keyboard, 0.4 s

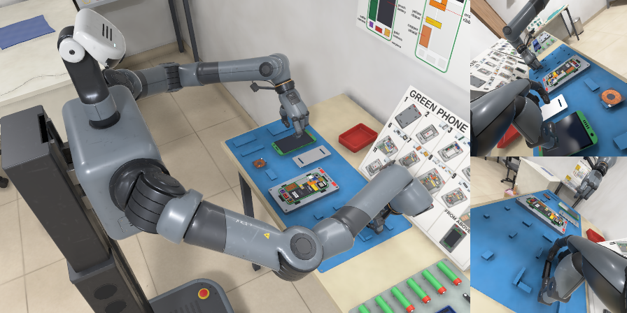R 267 982 724, -5 100 -3, -43 1 90, 20, tips 17 22 108, 26 72 109, 6 44 75, -13 40 67. L 92 895 1042, 0 100 0, -51 0 86, 22, tips 17 -19 108, 26 -73 110, 6 -44 75, -13 -40 67. Base. Camera 981, -7 69 72, 99 11 0

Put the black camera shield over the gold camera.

R> d1 x3 thumb 0 1 -1 index -1 -3 -1 middle 0 0 -3 ring 0 0 -3
